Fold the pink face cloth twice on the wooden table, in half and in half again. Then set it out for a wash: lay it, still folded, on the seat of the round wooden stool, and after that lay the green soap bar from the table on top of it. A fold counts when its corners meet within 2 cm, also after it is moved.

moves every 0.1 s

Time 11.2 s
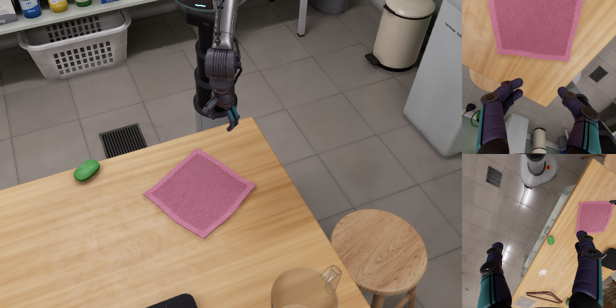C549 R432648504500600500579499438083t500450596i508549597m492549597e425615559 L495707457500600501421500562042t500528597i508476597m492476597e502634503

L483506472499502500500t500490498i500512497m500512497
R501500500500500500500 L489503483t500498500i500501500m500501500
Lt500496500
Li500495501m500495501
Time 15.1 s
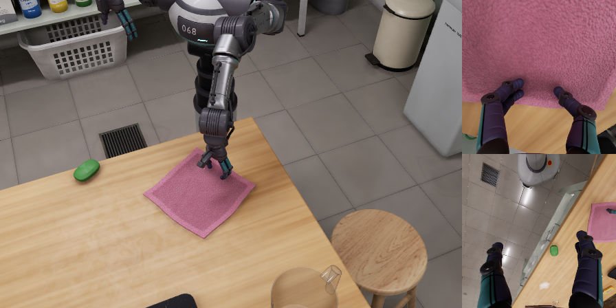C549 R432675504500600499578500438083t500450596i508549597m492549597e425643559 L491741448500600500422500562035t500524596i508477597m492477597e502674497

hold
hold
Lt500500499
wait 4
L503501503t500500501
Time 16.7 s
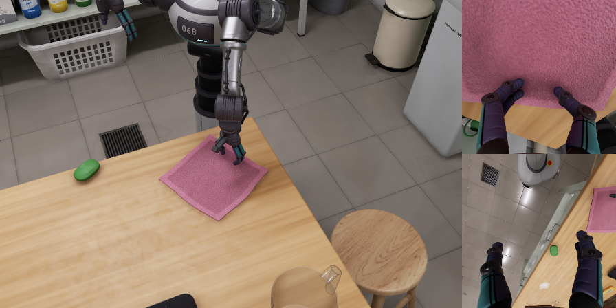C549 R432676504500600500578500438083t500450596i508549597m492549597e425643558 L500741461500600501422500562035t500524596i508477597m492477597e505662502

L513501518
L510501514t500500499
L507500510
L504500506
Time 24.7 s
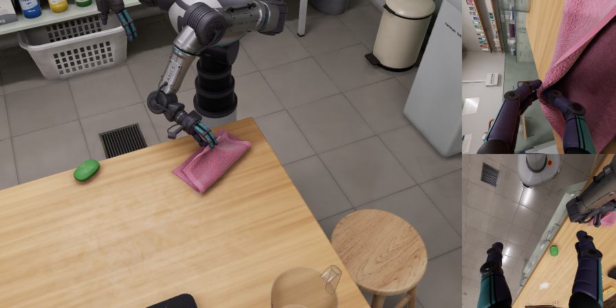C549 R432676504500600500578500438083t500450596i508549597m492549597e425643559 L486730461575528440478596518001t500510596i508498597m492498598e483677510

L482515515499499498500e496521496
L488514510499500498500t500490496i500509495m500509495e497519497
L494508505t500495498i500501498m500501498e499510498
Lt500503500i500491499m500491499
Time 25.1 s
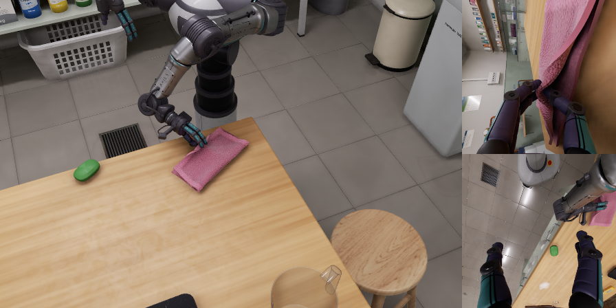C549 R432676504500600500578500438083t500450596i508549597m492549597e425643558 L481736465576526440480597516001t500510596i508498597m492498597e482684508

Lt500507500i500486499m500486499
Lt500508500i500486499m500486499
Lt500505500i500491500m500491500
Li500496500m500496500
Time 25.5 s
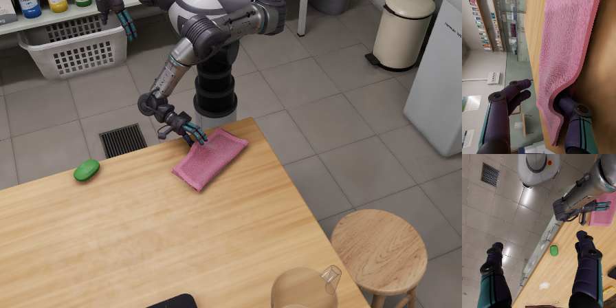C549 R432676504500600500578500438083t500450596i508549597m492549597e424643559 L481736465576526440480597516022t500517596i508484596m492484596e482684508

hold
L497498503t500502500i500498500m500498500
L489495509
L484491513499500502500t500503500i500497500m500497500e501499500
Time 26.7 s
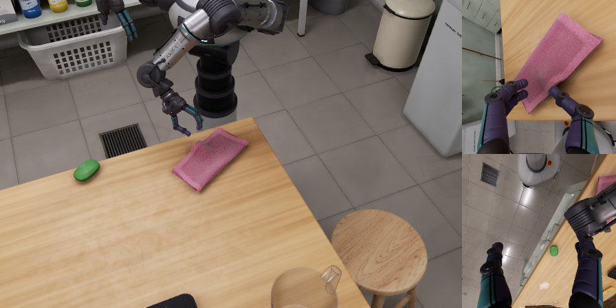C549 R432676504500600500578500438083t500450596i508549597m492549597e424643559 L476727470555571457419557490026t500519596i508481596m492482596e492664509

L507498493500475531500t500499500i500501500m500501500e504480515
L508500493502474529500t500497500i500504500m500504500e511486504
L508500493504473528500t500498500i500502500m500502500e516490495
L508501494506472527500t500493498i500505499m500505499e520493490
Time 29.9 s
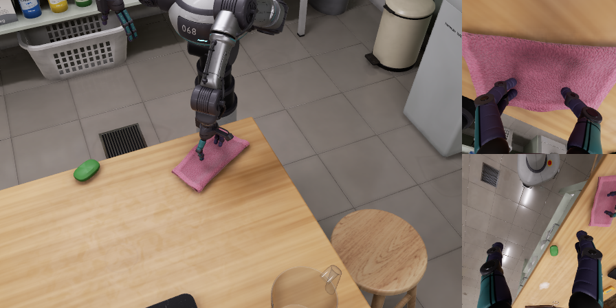C549 R432676504500600500578500438083t500450596i508549597m492549597e425643559 L487737461500600500438500422052t500532596i508469596m492469597e502662504

hold
hold
hold
L500501500
L499502500
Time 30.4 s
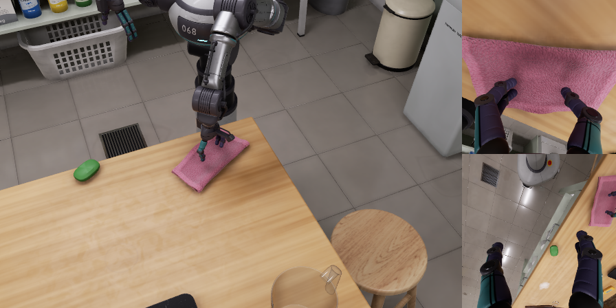C549 R432676504500600500578500438083t500450596i508549597m492549597e424643559 L487737460500600500438500422052t500532596i508469596m492469597e502662503

L499504499500499501500
L499505499
L499505499
L499505500
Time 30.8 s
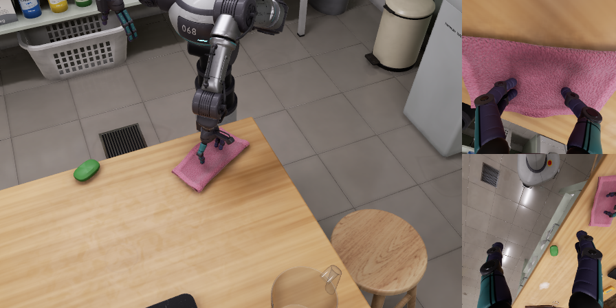C549 R432676504500600500578500438083t500450596i508549597m492549597e424643559 L487739460500600500438500421052t500532596i508469596m492469597e502664502

L500505500
L500505500
L500506500
L500506500
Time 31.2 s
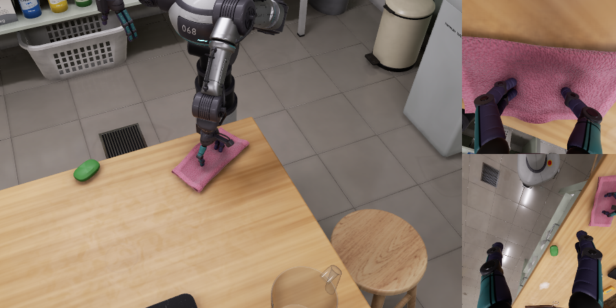C549 R432676504500600500578500438083t500450596i508549597m492549597e424643559 L486741460500600500438500421053t500532596i508468596m492469597e502665502

L500500500
Li500500501
hold
hold
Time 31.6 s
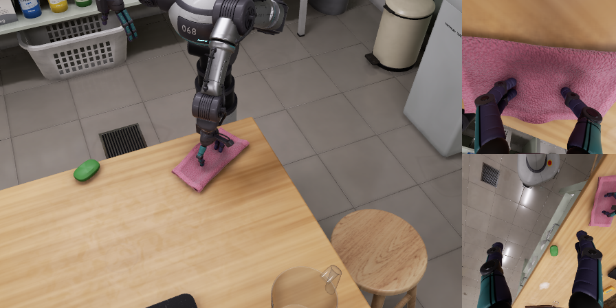C549 R432676504500600500578500438083t500450596i508549597m492549597e424643559 L486741460500600500438500421053t500532596i508468597m492468597e501665502

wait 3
Lt500497500i500503500m500504500
Lt500495500i500505500m500505500
Lm500505500
Li500505500m500505500
Lt500497500i500505500m500505500
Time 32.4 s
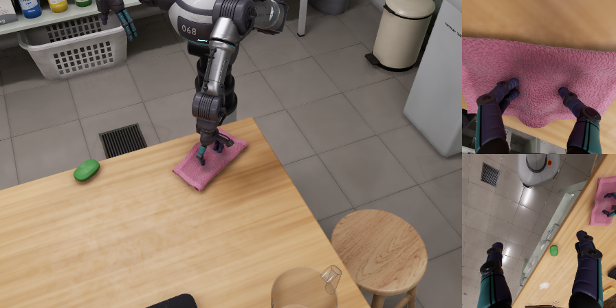C549 R432676504500600500578500438083t500450596i508549597m492549597e424643559 L486741460500600500438500421046t500529596i508472597m492472597e501665502

Lt500497500i500505500m500505500
Lt500496500i500505500m500505500
Lt500495500i500505500m500505500
Lt500495500i500505500m500505500
Lt500495500i500505500m500505500
Lt500495500i500505500m500505500
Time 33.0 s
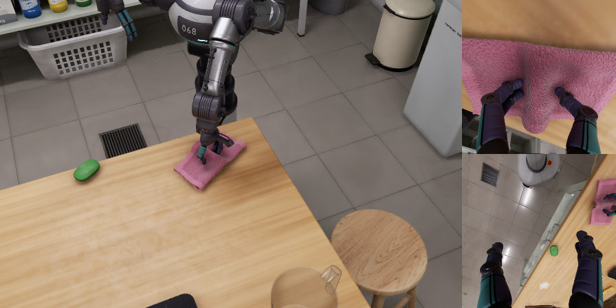C549 R432676504500600500578500438083t500450596i508549597m492549597e424643559 L486741460500600500438500421036t500524596i508477597m492478597e501665502

Lt500495500i500505500m500505500
Lt500495500i500505500m500505500
Lt500495500i500505500m500505500
Lt500495500i500505500m500505500
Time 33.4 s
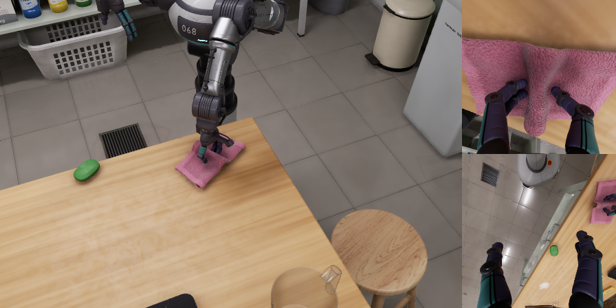C549 R432676504500600500578500438083t500450596i508549597m492549597e424643559 L486741460500600500438500421027t500520596i508482597m492482597e501665502

Lt500495500i500505500m500505500
Lt500495500i500505500m500505500
Lt500495500i500505500m500505500
Lt500494500i500505500m500505500
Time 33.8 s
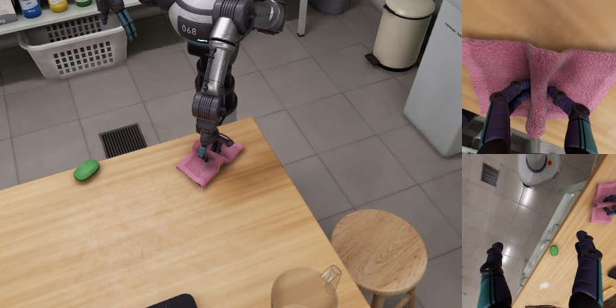C549 R432676504500600500578500438083t500450596i508549597m492549597e424643559 L486741460500600500438500421017t500515596i508486597m492487597e501665502

Lt500494500i500505500m500505500
Lt500494500i500505500m500505500
Lt500493499i500506500m500506500
Lt500493499i500506500m500506500
Lt500497499i500507499m500507499
Li500508499m500508499
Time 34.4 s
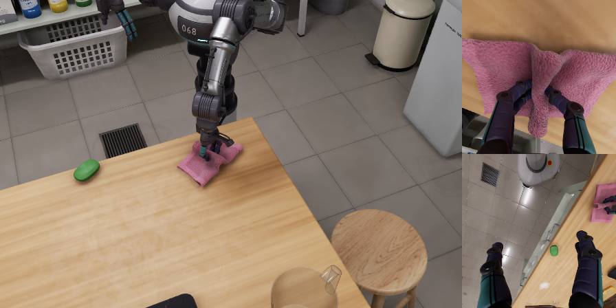C549 R432676504500600500578500438083t500450596i508549597m492549597e424643559 L486741460500600500438500421009t500512597i508492598m492492598e502665502

Li500508499m500508499
Li500508499m500508499
Lt500494498i500505498m500505498
Lt500489496i500508496m500508496
Lt500485494i500511495m500511495
Lt500484493i500512494m500512494
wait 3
L500488500
L500473500500501501500
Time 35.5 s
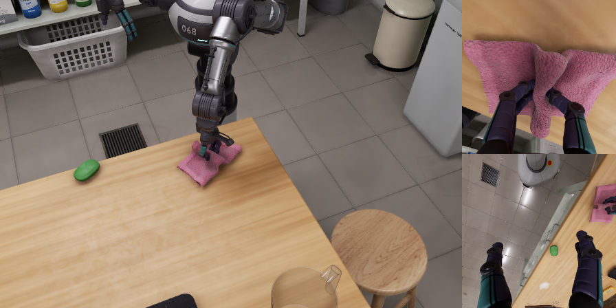C549 R432676504500600500578500438083t500450596i508549597m492549597e424643559 L486739460500600500438500421006t500511597i508494597m492494598e502664503

L501465501497505506500i500511495
L502465501494509512500
L503471501490514518500
L503477501486517522500
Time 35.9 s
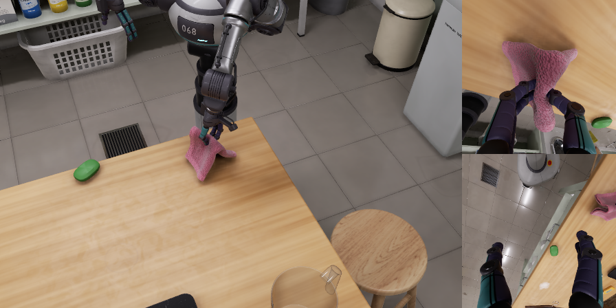C549 R432676504500600500578500438083t500450596i508549597m492549597e424643559 L487725460482598492430482431005t500511597i508494597m492495597e512653507

L503481502483518523500
L504484502482518523500
L509493503481516522500
L515504505480513522500
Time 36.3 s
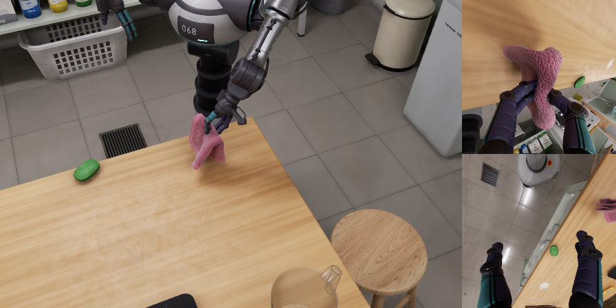C549 R432676504500600500578500438083t500450596i508549597m492549597e424643559 L489718461447581477429442460005t500511597i508495597m492495597e538652507

L520512508484507523500
L523517510488502522500
L525519511493500515500
L526519512497500508500
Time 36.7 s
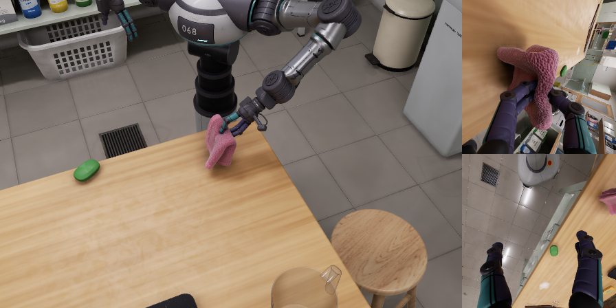C549 R432676504500600500578500438083t500450596i508549597m492549597e424643559 L498724464424557468448418478005t500512597i508496597m492496596e566671509

L526519512500500501500
L526519511502500496500
L525519511504500490500
L524519510506500487500
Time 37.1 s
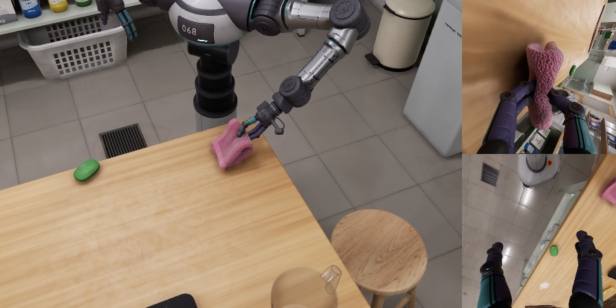C549 R432676504500600500578500438083t500450596i508549597m492549597e424643559 L509733469427561469444421476005t500512597i508496597m492496597e573675514

L521517509506500485500
L516514507506500484500m500510496
L510510504506500487500t500488495i500506497m500506497
L504506502505500490500t500493498i500501499m500501499
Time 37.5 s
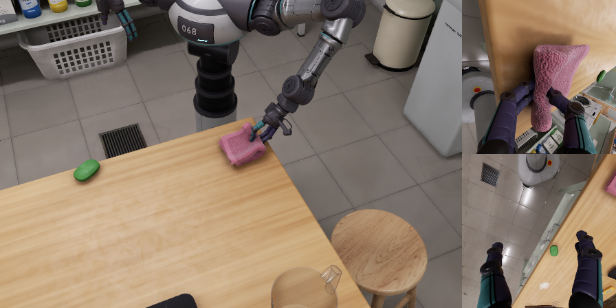C549 R432676504500600500578500438083t500450596i508549597m492549597e425643559 L516740472442578475428437470005t500511597i508495597m492495597e566666512

L502503501505500488500t500501499i500494499m500494499
L501500501506500485500t500498499i500498499m500498499e467478490
L501499501507500485500t500501499i500496499m500496499
L502499501506500486500m500498499
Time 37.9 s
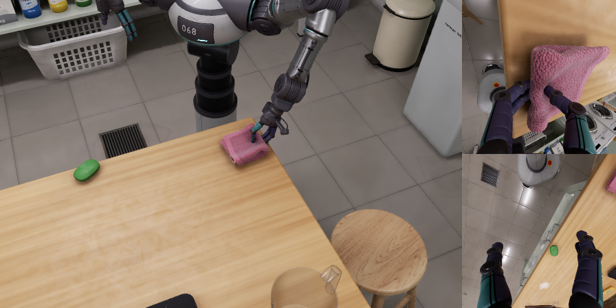C549 R432676504500600500578500438083t500450596i508549597m492549597e424643559 L517740473459590483417456465011t500512596i508489597m492489597e553658508

L502499501505500488500t500504499i500495499m500495499
L502499501505500490500t500502500m500497500
L503499501504500491500t500505500i500495500m500496500
L503499501503500493500t500504500i500498500
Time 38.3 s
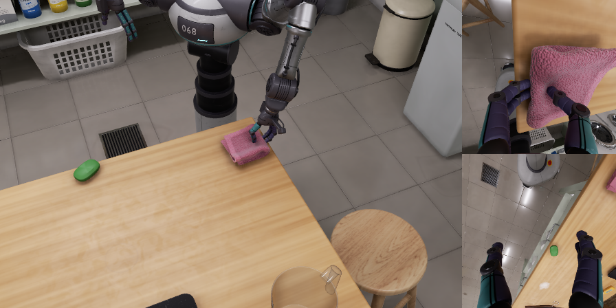C549 R432676504500600500578500438083t500450596i508549597m492549597e424643559 L519740473475596489412472462019t500516596i508485596m492485596e542653507

L502500502502500495500t500507499i500496500m500495500
L502498501i500498500m500498500
L501488500500500499500t500507499i500495500m500495500
L498478499501500498500t500506500m500497500
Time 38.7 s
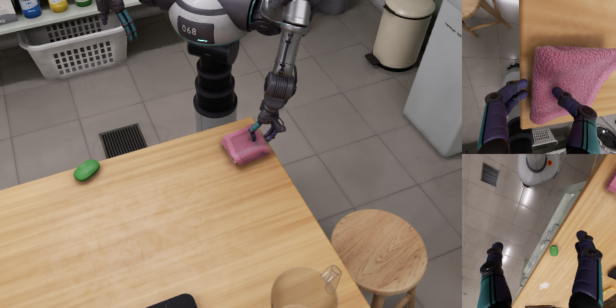C549 R432676504500600500578500438083t500450596i508549597m492549597e424643559 L520738474479597491410477462030t500522595i508481596m492481597e539651508

L486477494503500493500t500503501i500495500m500495500
L474483489505500487500t500500501
L473494489506500486500
L479503492505500489500
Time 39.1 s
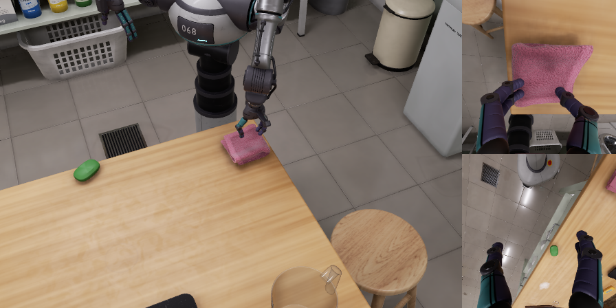C549 R432676504500600500578500438083t500450596i508549597m492549597e424643559 L511731470495600498408494461037t500525596i508477596m492477597e522649509

L489504496
L496502499501500499500
hold
hold
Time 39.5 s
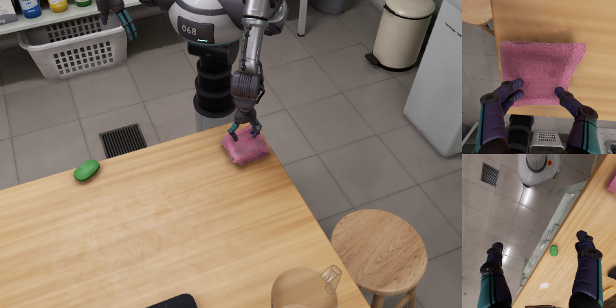C549 R432676504500600500578500438083t500450596i508549597m492549597e425643559 L508732469500600500408500461037t500525596i508477596m492477596e517651508

hold
L500502500
L499504499
L499505499
L499505500
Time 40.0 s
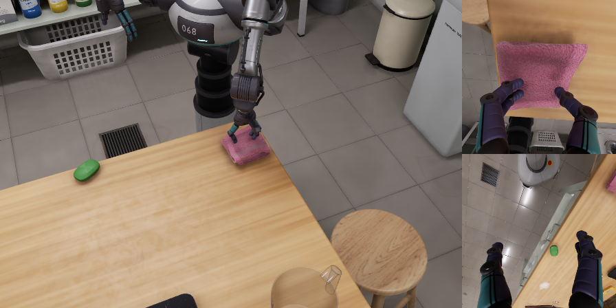C549 R432676504500600500578500438083t500450596i508549597m492549597e424643559 L508734469500600500408500461037t500525596i508477596m492477596e517652507

L500505500
L500506500
L500506500
L500505501
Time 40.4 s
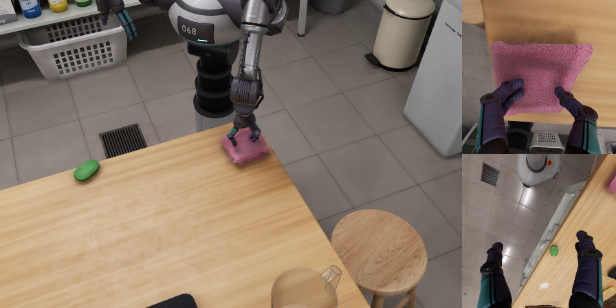C549 R432676504500600500578500438083t500450596i508549597m492549597e424643559 L508737469500600500408500461037t500525596i508477596m492477597e516653506

L500505501
L500505500
L500506500
L500506500
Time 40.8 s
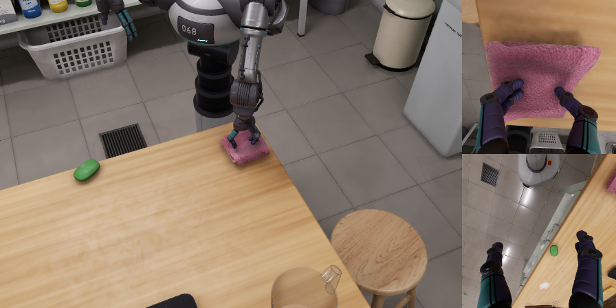C549 R432676504500600500578500438083t500450596i508549597m492549597e424643559 L508739469500600500408500461036t500524596i508477596m492477596e516654504

L500506500e502503497
L500506500i500499501e502504496
L500499500m500499501e498499501
hold
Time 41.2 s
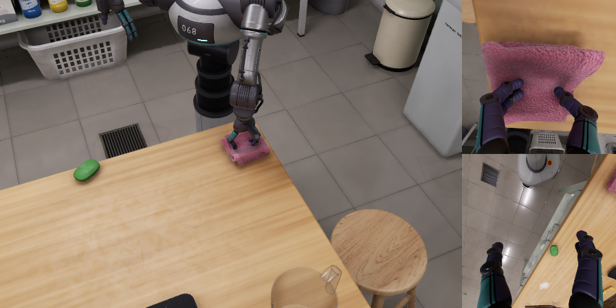C549 R432676504500600500578500438083t500450596i508549597m492549597e424643559 L508739469500600500408500461036t500524596i508477596m492477596e516655504

hold
Lt500501501
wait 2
Lm500499500
L501501501t500502500
L504501502
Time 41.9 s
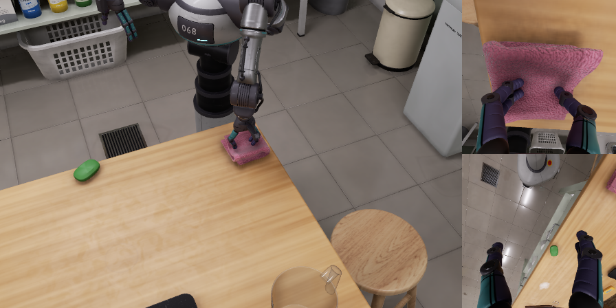C549 R432676504500600500578500438083t500450596i508549597m492549597e424643559 L508739469500600500408500461036t500525596i508477597m492477597e516654504

L508501503
L513501505i500498500
L516501507m500497500
L517501508i500497500
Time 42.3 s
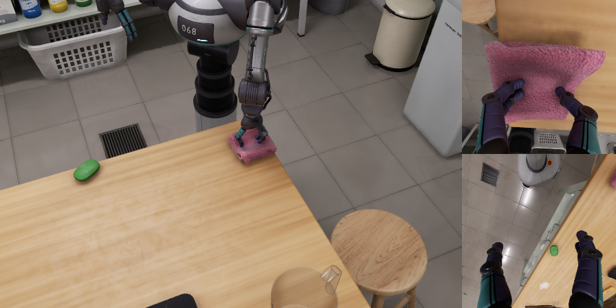C549 R432676504500600500578500438083t500450596i508549597m492549597e424643559 L513739471500600500408500461036t500526596i508478597m492478596e519653505

L517501508
L514500506t500499500i500496501m500496501
L510500504
L506501503i500496501m500496501
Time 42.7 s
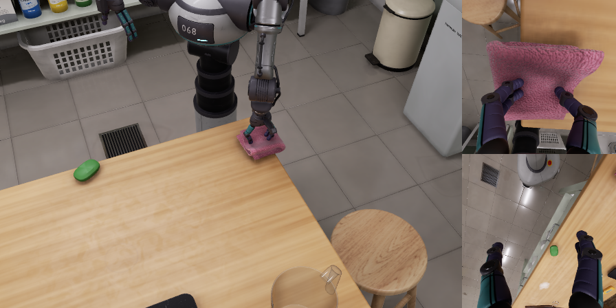C549 R432676504500600500578500438083t500450596i508549597m492549597e424643559 L518739473499600500408500461037t500524596i508476597m492476597e523652506

hold
Li500497500
hold
L501499500t500502500i500496500m500496500
L502489500498500503500t500504500i500494500m500495500
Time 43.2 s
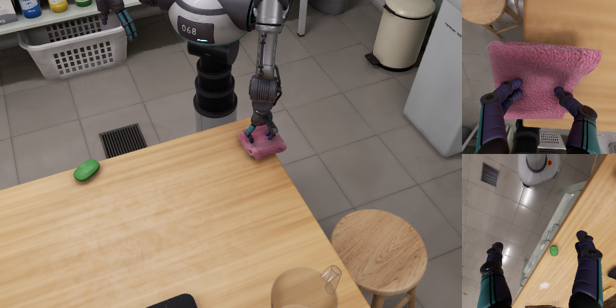C549 R432676504500600500578500438083t500450596i508549597m492549597e424643559 L519738474499600500408499461038t500524596i508475597m492475597e523651506

L504478501496500508500i500495500
L511477505493500516500t500506500i500495500m500495500
L518482507490500522500t500503500i500499500m500499500
L517490507491501520500t500505500i500497500m500497500
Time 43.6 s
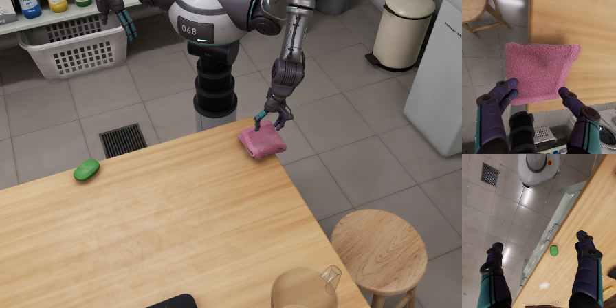C549 R432676504500600500578500438083t500450596i508549597m492549597e424643559 L524730475474596488412471463048t500530596i508470597m492470597e541647515

L514496506493501516500
L511499507496500514500e526506513
L511499507496500513500e504499507
L513498505494500514500t500502500i500498500m500498500e498497503
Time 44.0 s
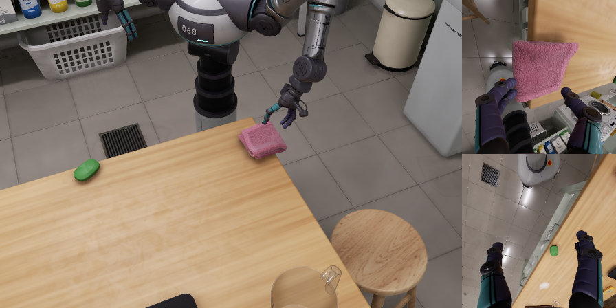C549 R432676504500600500578500438083t500450596i508549597m492549597e424643559 L529729478454587482420451466053t500533596i508468597m492468597e553649520

L518502506490500520500t500502500i500497500m500497500e510505500
L521507508487500527500i500499500m500498500e525518498
L521514507485500530500t500502500i500498500m500498500e538533496
L517521506485500531500e540546491
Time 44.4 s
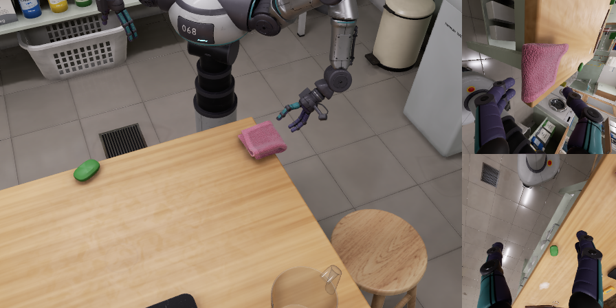C549 R432676504500600500578500438083t500450596i508549597m492549597e424643559 L537733481424557468448418478058t500535596i508466597m492466597e563656520

L512525505487500529500e533553487
L505524502489500526500e523553487
L493517497492500518500e513540491
L483509493495500510500t500498500i500501500m500501500e505523494
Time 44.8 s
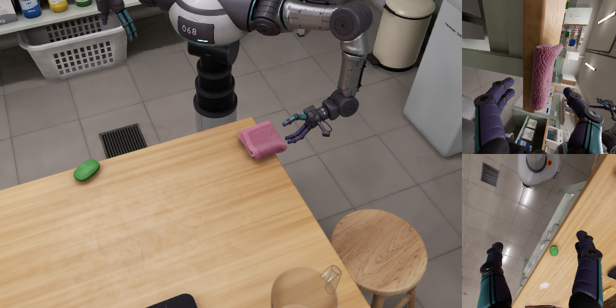C549 R432676504500600500578500438083t500450596i508549597m492549597e424643559 L537742481411524462478403491059t500535596i508465597m492466597e574677515

L479502492497500505500t500495500i500502500e499511493
L481500492t500491500i500505500m500505500e496503493
L483499493t500499500i500502500m500502500
L485499494t500499500i500501500
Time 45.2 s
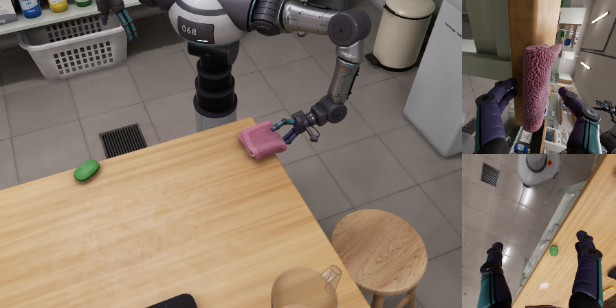C549 R432676504500600500578500438083t500450596i508549597m492549597e425643559 L529742477410521462481402492051t500530596i508468597m492468597e573680512

L490499497t500496500i500505500m500504500
Lt500501500i500503500m500502500
Lt500498500i500504500m500504500
Lt500498500i500504500m500504500
Li500505500m500504500
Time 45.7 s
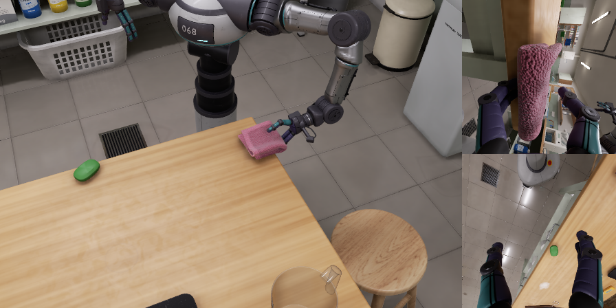C549 R432676504500600500578500438083t500450596i508549597m492549597e425643559 L527742477410521462481402492045t500528596i508473597m492472597e573681512

Lt500497500i500505500m500505500
Lt500495500i500505500m500505500
Li500505500m500505500
Lt500495500i500505500m500505500
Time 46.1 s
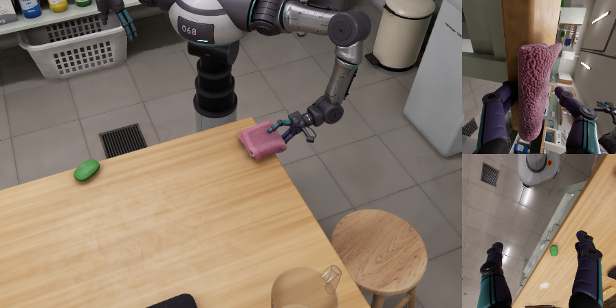C549 R432676504500600500578500438083t500450596i508549597m492549597e425643558 L527742477410521462481402492036t500524596i508477597m492477597e573681512

Lt500495500i500506500m500506500
Lt500495500i500506500m500506500
Lt500494500i500506500m500506500
Lt500494500i500506500m500506500
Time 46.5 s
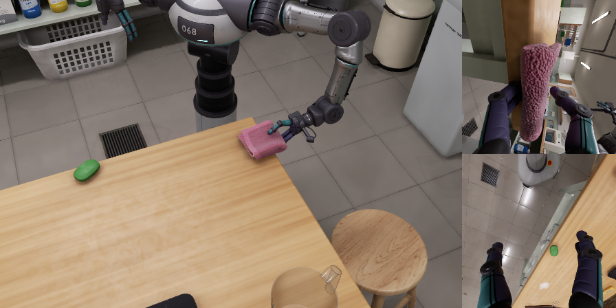C549 R432676504500600500578500438083t500450596i508549597m492549597e425643558 L527742477410521462481402492023t500518596i508484597m492484597e573681512

Lt500494500i500506500m500506500
Lt500494500i500506500m500506500
Lt500494500i500506500m500506500
Lt500494499i500506499m500506499
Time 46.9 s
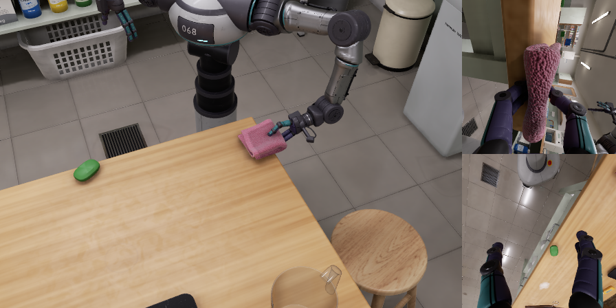C549 R432676504500600500578500438083t500450596i508549597m492549597e425643558 L527742477410521462481402492011t500512597i508490598m492490597e573681512

Lt500493499i500507499m500507499
Lt500492499i500507499m500507499
Lt500497499i500507499m500507499
Li500508499m500508499
Li500509498m500509498
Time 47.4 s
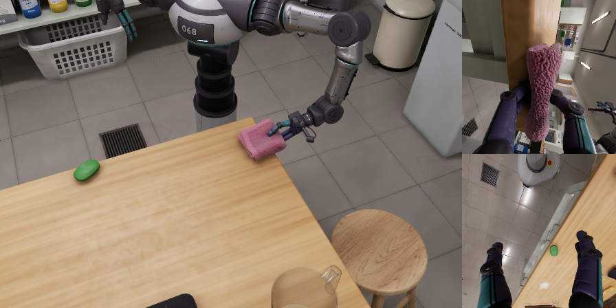C549 R432676504500600500578500438083t500450596i508549597m492549597e425643558 L527742477410521462481402492008t500513598i508494599m492494598e573681512

Li500509498m500509498
Lt500491497i500506497m500506497
Lt500486495i500509496m500508496
Lt500482493i500512494m500511494
Lt500482492i500512494m500512494
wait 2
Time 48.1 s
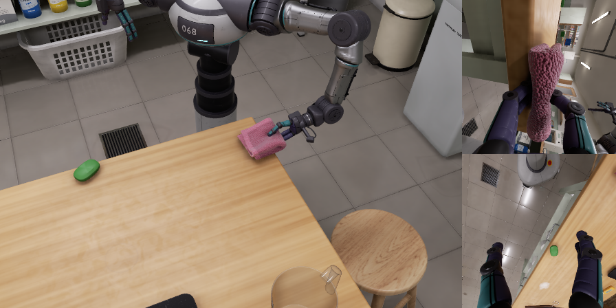C549 R432676504500600500578500438083t500450596i508549597m492549597e425643558 L527742477410521462481402492006t500513598i508496598m492495598e573681512

L504488501
L509476503e486472496
L513470501501501499500e480466495
L518468497501502497500e475466495
